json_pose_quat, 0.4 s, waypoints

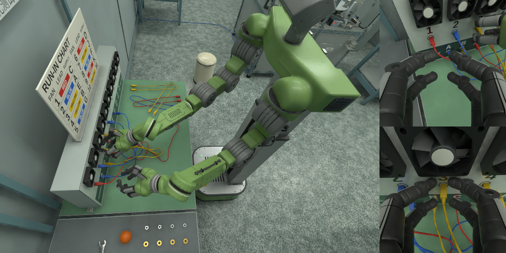R 724 188 167, 79 0 -61, 0 -100 0, 14, tips 18 -15 146, 18 15 147, -18 17 147, -18 -16 147. L 619 349 217, 78 -29 -56, -34 -94 0, 15, tips 18 16 147, 18 -15 146, -18 -16 146, -18 16 146. Base. Camera 472 592 941, -13 -55 -82, -99 7 11
{"right": {"position": [0.724, 0.188, 0.167], "rotation": [0.001, -0.899, 0.000, -0.439], "gripper": 0.014, "thumb": [0.018, -0.015, 0.146], "index": [0.018, 0.015, 0.147], "middle": [-0.018, 0.017, 0.147], "ring": [-0.018, -0.016, 0.147]}, "left": {"position": [0.619, 0.349, 0.217], "rotation": [0.083, 0.870, -0.153, 0.461], "gripper": 0.015, "thumb": [0.018, 0.016, 0.147], "index": [0.018, -0.015, 0.146], "middle": [-0.018, -0.016, 0.146], "ring": [-0.018, 0.016, 0.146]}, "base": [0.000, 0.000, 0.000]}

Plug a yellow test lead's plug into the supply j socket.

{"right": {"position": [0.678, 0.168, 0.211], "rotation": [0.001, -0.889, -0.001, -0.458], "gripper": 0.015, "index": [0.018, 0.016, 0.147], "middle": [-0.018, 0.016, 0.147]}}
